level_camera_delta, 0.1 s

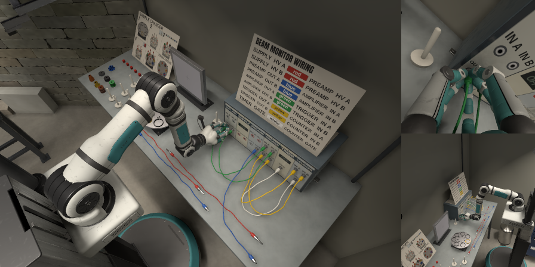R 53 993 708, 74 30 61, 59 16 -79, 12, tips 0 -14 147, 14 -5 146, 8 12 146, -8 12 147, -13 -4 147. Base. Camera 1064, -6 82 56, 100 7 0

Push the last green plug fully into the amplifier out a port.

R499500498500500500503t500497499i503499500m502502499r499502499l498499499 B500500500
